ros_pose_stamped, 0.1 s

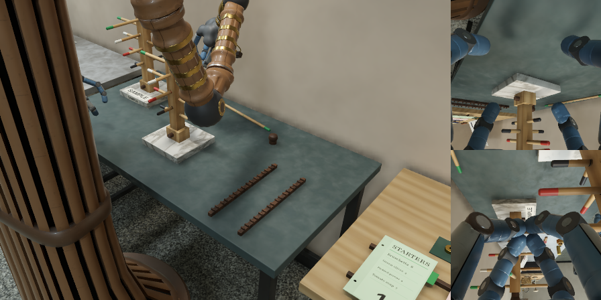R 614 -14 1065, 8 52 -85, -57 72 39, 7, tips 0 -13 176, 14 -2 177, -2 14 177, -14 3 177. L 333 323 881, 24 -49 -84, 37 84 -39, 120, tips 0 70 179, 70 0 179, 0 -70 179, -69 0 179. Camera -573 -857 1657, 70 44 -56, 53 -84 1
right_pose: {position: {x: 0.6144, y: -0.0142, z: 1.0652}, orientation: {x: -0.277, y: 0.920, z: 0.249, w: 0.119}}
right_gripper: {position: 0.0074}
right_thumb: {thumb_x: 0.0000, thumb_y: -0.0126, thumb_z: 0.1764}
right_index: {index_x: 0.0137, index_y: -0.0025, index_z: 0.1767}
right_middle: {middle_x: -0.0018, middle_y: 0.0144, middle_z: 0.1766}
right_ring: {ring_x: -0.0139, ring_y: 0.0027, ring_z: 0.1770}
left_pose: {position: {x: 0.3327, y: 0.3235, z: 0.8806}, orientation: {x: 0.157, y: 0.946, z: -0.232, w: 0.165}}
left_gripper: {position: 0.1196}
left_thumb: {thumb_x: 0.0000, thumb_y: 0.0695, thumb_z: 0.1790}
left_index: {index_x: 0.0699, index_y: -0.0002, index_z: 0.1791}
left_middle: {middle_x: 0.0001, middle_y: -0.0697, middle_z: 0.1790}
left_ring: {ring_x: -0.0693, ring_y: 0.0000, ring_z: 0.1790}

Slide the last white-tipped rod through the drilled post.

right_pose: {position: {x: 0.6083, y: -0.0129, z: 1.0665}, orientation: {x: -0.278, y: 0.920, z: 0.249, w: 0.118}}
right_gripper: {position: 0.0000}
right_thumb: {thumb_x: 0.0000, thumb_y: -0.0071, thumb_z: 0.1731}
right_index: {index_x: 0.0047, index_y: -0.0002, index_z: 0.1717}
right_middle: {middle_x: -0.0002, middle_y: 0.0042, middle_z: 0.1704}
right_ring: {ring_x: -0.0033, ring_y: -0.0002, ring_z: 0.1706}
left_pose: {position: {x: 0.3328, y: 0.3233, z: 0.8806}, orientation: {x: 0.157, y: 0.946, z: -0.231, w: 0.165}}
left_index: {index_x: 0.0693, index_y: -0.0005, index_z: 0.1792}
left_middle: {middle_x: 0.0000, middle_y: -0.0700, middle_z: 0.1792}
left_ring: {ring_x: -0.0697, ring_y: 0.0000, ring_z: 0.1790}
